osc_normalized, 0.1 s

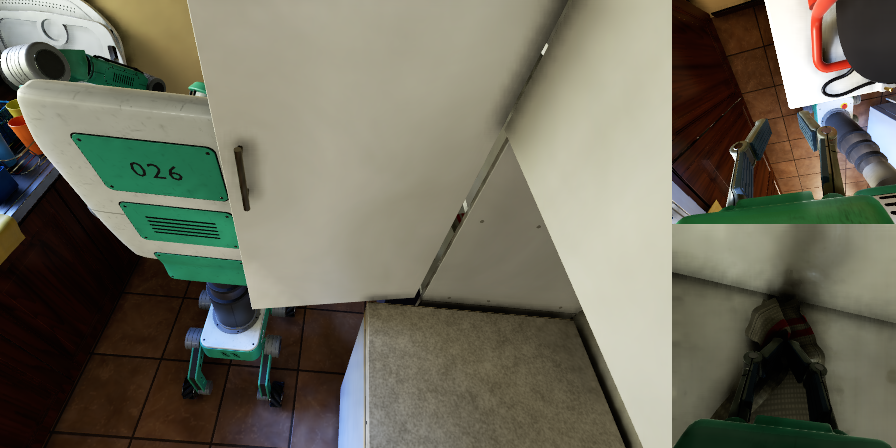R 204 -1105 910, 0 -81 -59, -100 0 0, 4. L 390 276 960, 0 0 -100, 0 -100 0, 36. Base. Camera -664 -347 1816, 65 -2 -76, 6 -99 8

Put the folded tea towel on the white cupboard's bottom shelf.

[-0.019, -0.002, -0.008, 0.007, -0.002, 0.000, 1.00, 0.000, 0.000, 0.000, 0.000, 0.000, 0.000, 0.39, 0.000, 0.000, 0.000]
